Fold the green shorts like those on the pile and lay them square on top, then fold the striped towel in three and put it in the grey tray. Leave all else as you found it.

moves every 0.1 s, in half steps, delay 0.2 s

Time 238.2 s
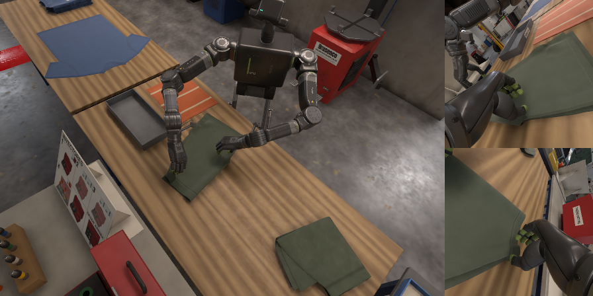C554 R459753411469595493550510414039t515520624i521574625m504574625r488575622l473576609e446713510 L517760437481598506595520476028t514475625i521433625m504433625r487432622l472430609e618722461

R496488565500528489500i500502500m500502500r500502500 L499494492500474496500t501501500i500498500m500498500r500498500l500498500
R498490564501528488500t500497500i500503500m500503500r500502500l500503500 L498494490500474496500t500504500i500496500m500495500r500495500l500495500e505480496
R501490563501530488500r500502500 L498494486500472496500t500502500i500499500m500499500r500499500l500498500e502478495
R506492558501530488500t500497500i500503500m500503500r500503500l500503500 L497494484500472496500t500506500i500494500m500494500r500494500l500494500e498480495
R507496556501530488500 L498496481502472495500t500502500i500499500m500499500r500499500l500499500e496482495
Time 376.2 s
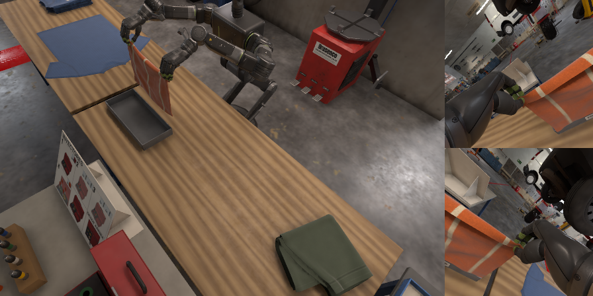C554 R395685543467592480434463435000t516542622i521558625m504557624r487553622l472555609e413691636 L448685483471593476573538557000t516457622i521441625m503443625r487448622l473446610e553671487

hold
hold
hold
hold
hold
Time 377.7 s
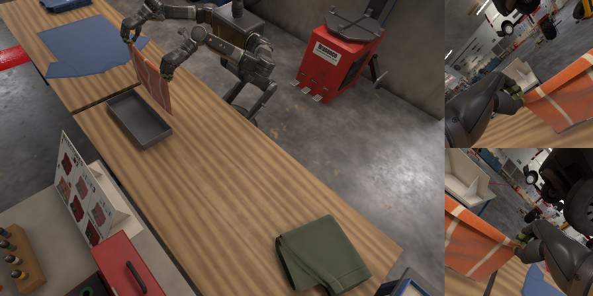C554 R395685543467592480434463435000t516542622i521558625m504557624r487553622l472555609e413691636 L448685483471593476573538557000t516457622i521441625m503443625r487448622l473446610e553671487

hold
hold
hold
hold
hold
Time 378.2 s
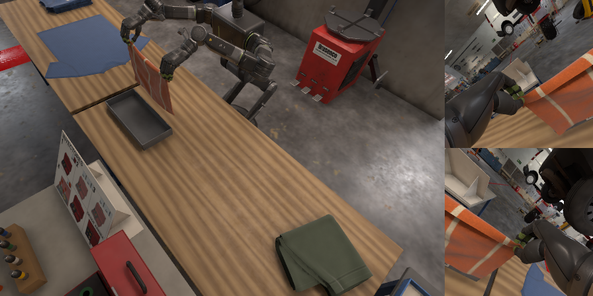C554 R395685543467592480434463435000t516542622i521558625m504557624r487553622l472555609e413691636 L448685483471593476573538557000t516457622i521441625m503443625r487448622l473446610e553671487

hold
hold
hold
hold
hold
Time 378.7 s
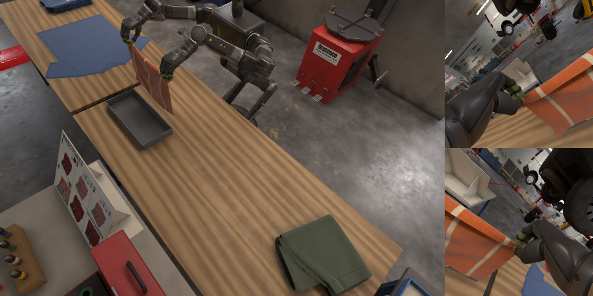C554 R395685543467592480434463435000t516542622i521558625m504557624r487553622l472555609e413691636 L448685483471593476573538557000t516457622i521441625m503443625r487448622l473446610e553671487

hold
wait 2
R494498495 L492496494
R485498487 L483496486
R479498482 L479498482
R478498479 L477498481
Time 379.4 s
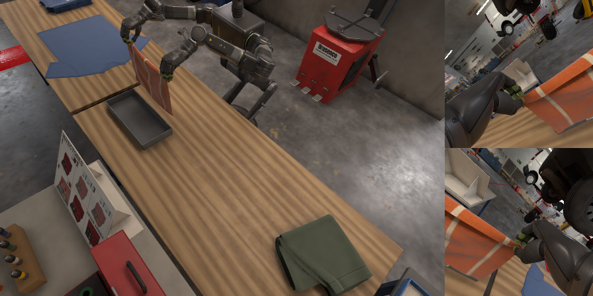C554 R394685542467592480434463435000t516542622i521558625m504557624r487553622l472555609e413691635 L447684482471593476573538557000t516457622i521441625m503443625r487448622l473446610e551672487

R478498479 L476498479
R477498478 L477498478
R475500476 L475500476
R474502478 L477500475
R474502478 L475502476
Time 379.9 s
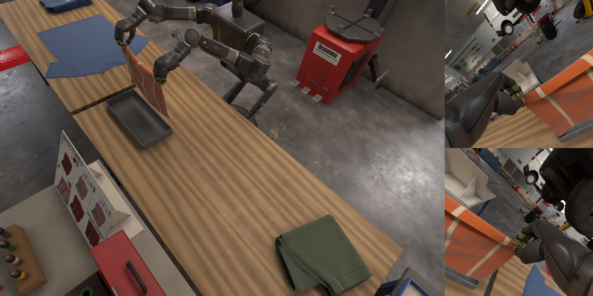C554 R388685536468593480434463435000t516542622i521558625m504557624r487553622l472555609e414691630 L440685476471593476573538557000t516457622i521441625m503443625r487448622l473446610e546672488

R473500477 L474502478
R474502475 L474502478e475498508
R473502477 L474502478
R473504477 L474502475
R473502477500502500500 L471504475
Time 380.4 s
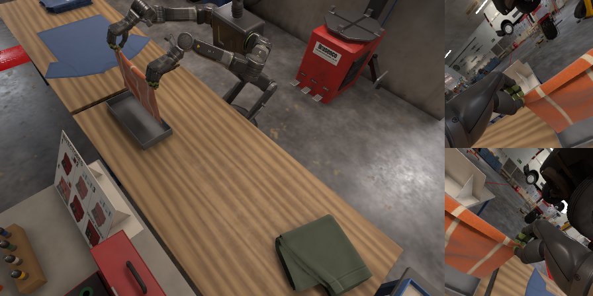C554 R380687530468593481434463435000t516542622i521558625m504557624r487553622l472555609e416691624 L433686470471593476573537557000t516457622i521441625m503443625r487448622l473446610e540673490

R472506474 L472508474
R471510473500500500500 L469510474500500500500
R471514473 L469512474
R471514475500500500500 L471514475
R474516478 L473514480500500500500
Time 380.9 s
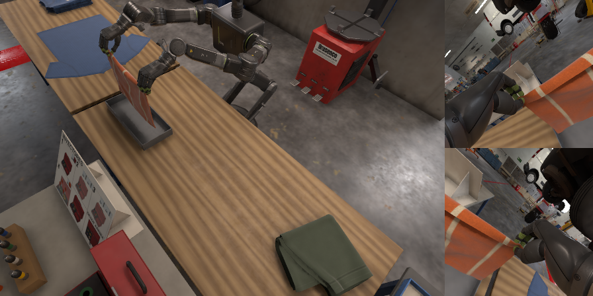C554 R372689523468593481433464435000t516542622i521558625m504557624r487553622l472555609e419690617 L425688463471593476573537557000t516457622i521441625m503443625r487448622l473446610e532675492

R477516481 L476514482
R479518485500500500500 L479516485
R483518486 L483518486500498500500
R486520488500500500500 L488520487
R491524489 L488522490500500500500
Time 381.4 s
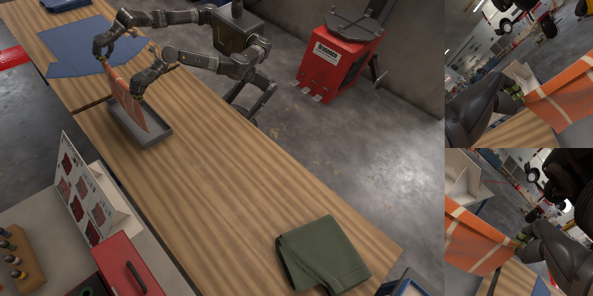C554 R365694517469593482433465434000t516542622i521558625m504557624r487553622l472555609e422690611 L418693457472593477574536557000t516457622i521441625m503443625r487448622l473446610e524678495

R491526492501500498500 L489524491
R491526492 L491526492500500500500
R492524494 L492528494501500498500e485508508
R493522496 L495526496
R497512500 L497512500
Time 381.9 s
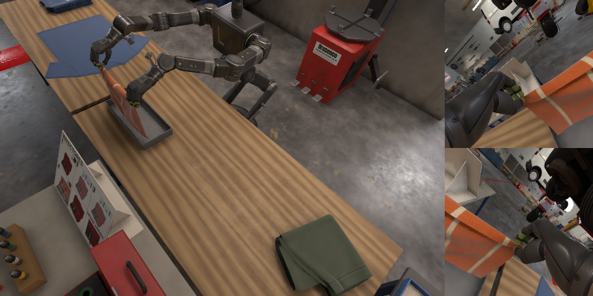C554 R362701514470594482433466434000t516542622i521558625m504557624r487553622l472555609e423692607 L414700454473594478574535558000t516457622i521441625m503443625r487448622l473446610e521681497

L502504501
R503498503
hold
hold
hold
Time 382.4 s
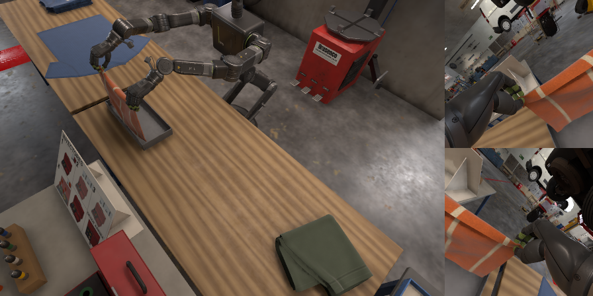C554 R361704513470594482433466434000t516542622i521558625m504557624r487553622l472555609e423693607 L414703453473594478574535558000t516457622i521441625m503443625r487448622l473446610e520681497

hold
hold
hold
hold
hold
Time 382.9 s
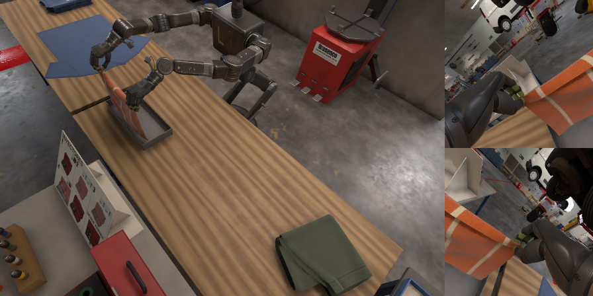C554 R361704513470594482433466434000t516542622i521558625m504557624r487553622l472555609e423693607 L414703453473594478574535558000t516457622i521441625m503443625r487448622l473446610e520681497

hold
hold
hold
hold
hold
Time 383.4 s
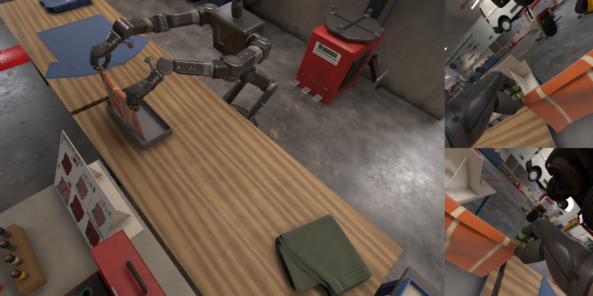C554 R361704513470594482433466434000t516542622i521558625m504557624r487553622l472555609e423693607 L414703453473594478574535558000t516457622i521441625m503443625r487448622l473446610e520681497

hold
hold
R503504505 L505504504
R506512508e494506508 L508508506
R509516511e490508515 L511514509
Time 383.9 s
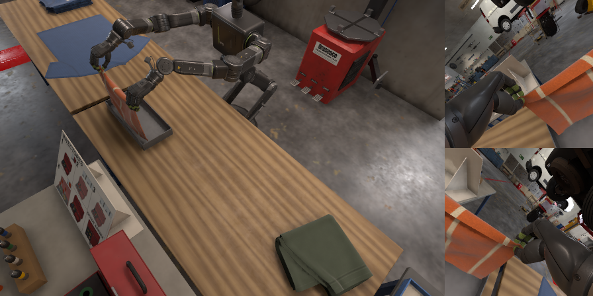C554 R361704513470594482433466434000t516542622i521558625m504557624r487553622l472555609e423693607 L414703453473594478574535558000t516457622i521441625m503443625r487448622l473446610e521682496

R512512513e490512515 L514514512
R515514516501500498500 L517516514501500498500
R519514518 L520514517
R524516521501500498500 L523516522501500498500
R526516522503500497500 L525516524501500498500
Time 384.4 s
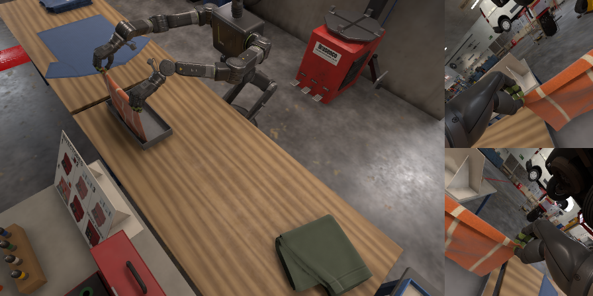C554 R364708516470594483433466434000t516542622i521558625m504557624r487553622l472555609e420697613 L417707456474594478574534558000t516457622i521441625m503443625r487448622l473446610e525683493

R526518522 L525516524503500497500
R524518521503500497500 L524518521
R523520522 L522520521503500497500
R522520521503500497500 L522522521
R520522522 L524520521
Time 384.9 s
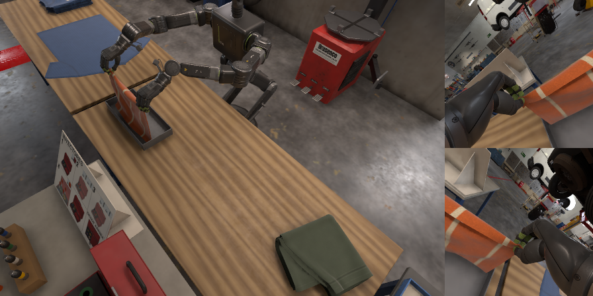C554 R370713521472595484432469434001t516542622i521558625m504557624r487553622l472555609e417702620 L423713461475595479574532559000t516457622i521441625m503443625r487448622l473446610e532685490

R523522522503500497500 L524520521503502497500
R524520521 L524520521
R524520521503500497500 L523520522503500497500
R526520522503500497500e493508520 L526520522503500497500
R526518522503500497500 L525518524503500497500e518502494
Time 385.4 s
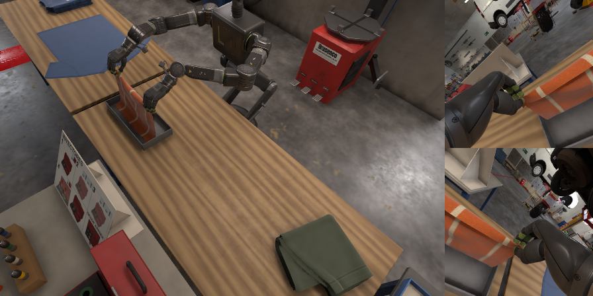C554 R376719526473595486431471433001t516542622i521558625m504557624r487553622l472555609e416707625 L428719466477595481575530558000t516457622i521441625m503443625r487448622l473446610e538687487

R524518521503500497500 L523520522503500497500e515504494
R520518517 L519516518e511502496
R515518513 L515518513501500498500
R511512509501500498500 L511514509501500498500
R508512506 L508514506
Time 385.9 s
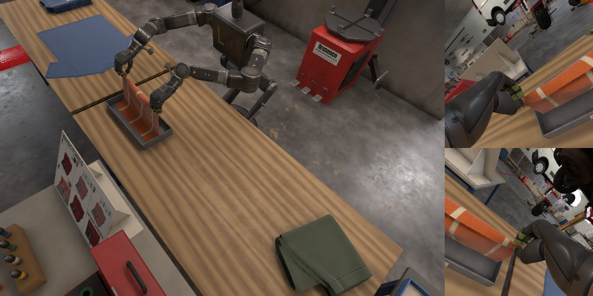C554 R382725531475596488431474433001t516542622i521558625m504557624r487553622l472555609e415709630 L434724471479596483576527559000t516457622i521441625m503443625r487448622l473446610e542688486

R503510505 L506512505
R502506504
hold
hold
hold
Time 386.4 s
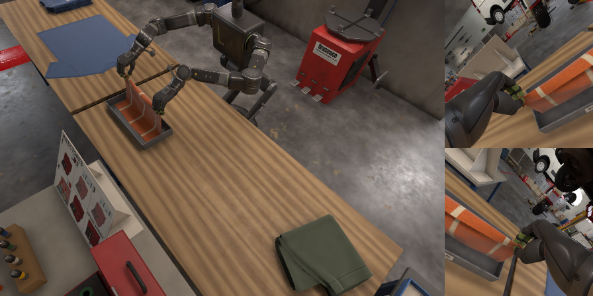C554 R383728532476596488431475433001t516542622i521558625m504557624r487553622l472555609e415711631 L435728472480596483576526559000t516457623i521441625m503443625r487448622l473446610e543690485

hold
hold
L500496503
hold
hold
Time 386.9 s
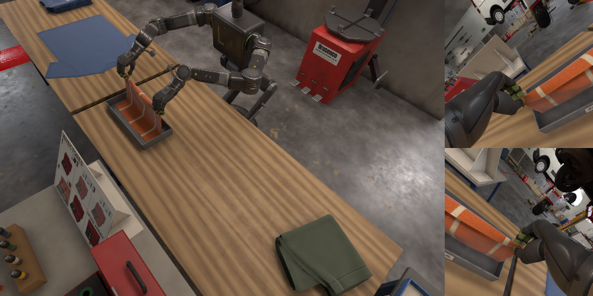C554 R383728532476596488431475433001t516542622i521558625m504557624r487553622l472555609e415711631 L435727472480596483576526559000t516457623i521441625m503443625r487448622l473446610e543689485

hold
hold
R500498500506500492500 L500500500505500494500
R497500497512502486500 L497502497512500486500
R494502495516502482500 L495502496517500480500
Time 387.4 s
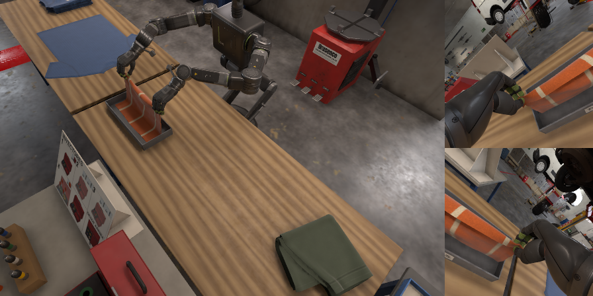C554 R383728532478597490430477432001t516542622i521558625m504557624r487553622l472555609e415710630 L435728472481597484576524560000t516457623i521441625m503443625r487448622l473446610e542689486

R493504496518502479500 L495504496518500479500
R494504498519502477500 L494502498519500477500
R497504497519502477500 L494504498521500478500
R497504497520500480500 L494502498520500480500i500508498m501503499
R497502497516500485500 L497502497514500483500
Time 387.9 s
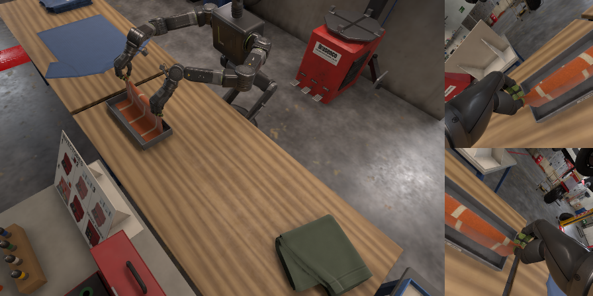C554 R382730531497600506427502432001t516542623i521558625m504557624r487553622l472555609e417705620 L434729471500600501579499562000t516457623i521441625m504444625r487448622l473446610e532687489

R500500500508502491500 L500500500506500490500
Lm500503499
R502498504500500500500 L503498503500500500500t500490496i499508497
L502496501
hold
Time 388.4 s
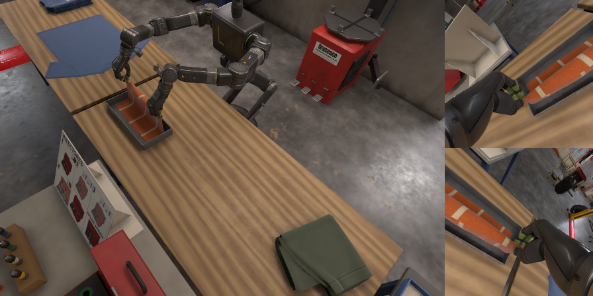C554 R382731531505599513427512433001t516541623i521558625m504557624r487553622l472555609e419702615 L434730471508599508578489561000t516458623i521442625m504444625r487448622l473446610e527687492

hold
hold
hold
R494504498499500502500 L497504497499500502500
R490510494496500505500 L491512492497500503500
R486516488496500505500 L486518488496500505500
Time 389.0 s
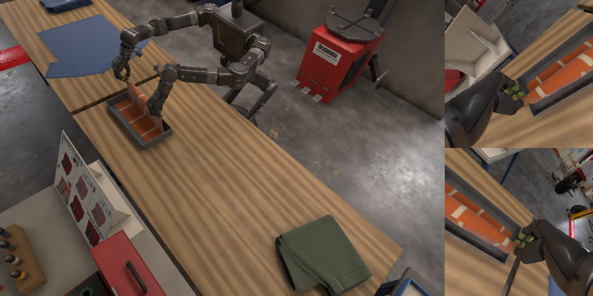C554 R381731531505599513427512433001t516541623i521558625m504556624r487553622l472555609e420702615 L433730470508599508578489561000t516458623i521442625m504444625r487448622l473446610e527687492

R485516487495500506500 L486516488495500506500
R483518486495500506500 L485518487494500508500
R483518486495500506500 L486520486494500508500
R483520486494498508500 L483520486495500506500e488506508
R482520484494500508500 L482518484495500506500e487508510
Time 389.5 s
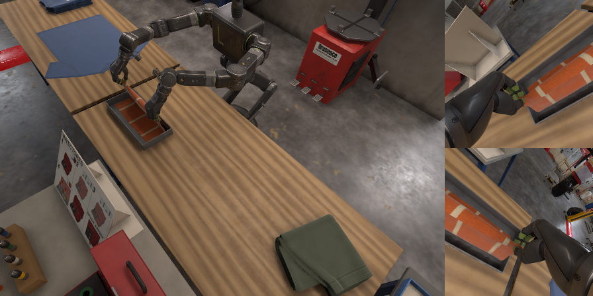C554 R377736527500600509427507432001t516541623i521558625m504557624r487553622l472555609e421704613 L429735467503600504579495561000t516458623i521442625m504444625r487448622l473446610e525691492

R480522486494500508500 L482516484494500508500
R482522484494500508500 L482520484494500508500
R481520482494500508500 L479520482492498506500
R480518480494500508500 L477522481492500509500
R478520479492498509500 L477520481492500509500
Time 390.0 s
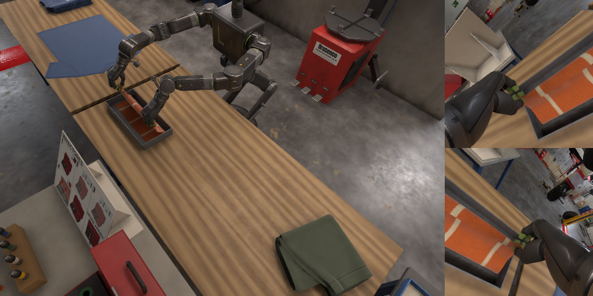C554 R371742522494600504427498432001t516542623i521558625m504557624r487553622l472555609e423707610 L424741462498600499579502561000t516458623i521442625m504444625r487448622l473446610e521694494

R478522479492498509500 L477522481492500509500
R477518481492500509500 L476518479492500509500
R479516482491500508500 L477520481494500508500
R482514487494500508500 L482516484494500508500
R485514490494500508500 L485514490492500506500
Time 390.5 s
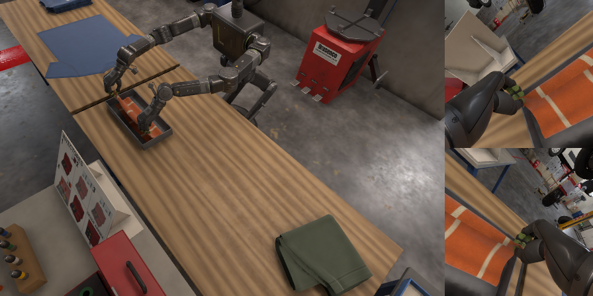C554 R365747516487599498428489432001t516542622i521558625m504557624r487553622l472555609e426708604 L417747456490599493578512561000t516458623i521442625m504444625r487448622l473446610e516699498

R490512494495500506500 L491510492493500505500
R495510496 L494506495
R498506499 L497506497m500504498
R500502500 L499504502
R502500501 L502502501
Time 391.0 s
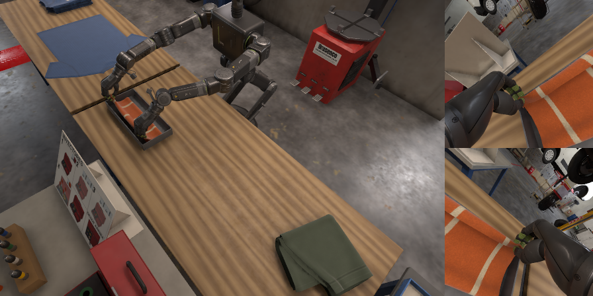C554 R361751513483598494429483432001t516542622i521558625m504557624r487553622l472555609e429709600 L413750453487598489578517560000t516458623i521441625m504444625r487448622l473446610e512702501

L503498503499500502500
L503498503
hold
hold
hold
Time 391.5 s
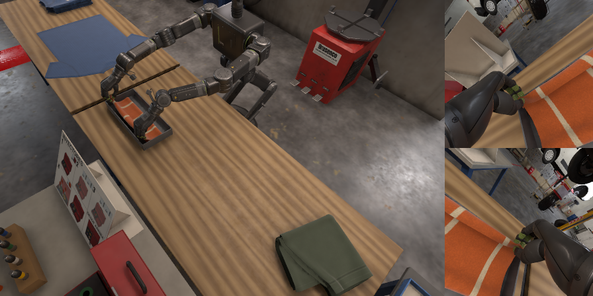C554 R361752513483598494429483432001t516542622i521558625m504557624r487553622l472555609e430708599 L413751453486598488578518560000t516458623i521441625m504444625r487448622l473446610e512703501

L503496505
R505496507
hold
hold
hold
R506498502 L506498505
